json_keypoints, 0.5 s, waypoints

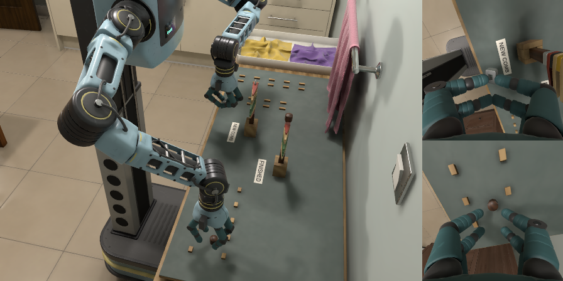R 357 -426 63, 0 0 -100, 98 -18 0, 28, tips 18 -22 131, 19 22 131, -19 22 131, -19 -22 131. L 264 55 122, 0 0 -100, 97 -23 0, 7, tips 19 10 108, 19 -13 109, -19 -6 108, -19 6 109. Base. Camera 527 -1064 976, -20 73 -66, 96 27 2
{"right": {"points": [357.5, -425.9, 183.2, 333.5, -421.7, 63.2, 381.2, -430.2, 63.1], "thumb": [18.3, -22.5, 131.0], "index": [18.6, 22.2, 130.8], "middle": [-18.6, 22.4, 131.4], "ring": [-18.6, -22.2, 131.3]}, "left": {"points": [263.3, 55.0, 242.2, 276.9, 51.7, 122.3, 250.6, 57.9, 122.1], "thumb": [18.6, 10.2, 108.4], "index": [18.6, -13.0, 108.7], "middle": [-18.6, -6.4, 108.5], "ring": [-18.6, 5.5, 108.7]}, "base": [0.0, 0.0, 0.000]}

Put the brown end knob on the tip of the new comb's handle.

{"right": {"points": [357.6, -426.0, 183.0, 333.6, -421.8, 63.0, 381.4, -430.3, 63.0], "index": [18.6, 22.3, 130.8], "middle": [-18.6, 22.5, 131.4], "ring": [-18.6, -22.3, 131.2]}, "left": {"points": [288.6, 54.3, 348.3, 287.2, 52.8, 227.9, 267.3, 53.2, 229.8], "thumb": [18.6, 8.9, 107.8], "index": [18.6, -10.0, 106.9], "middle": [-18.6, -2.7, 105.9], "ring": [-18.6, 1.7, 106.2]}, "base": [-0.2, -0.1, 0.000]}
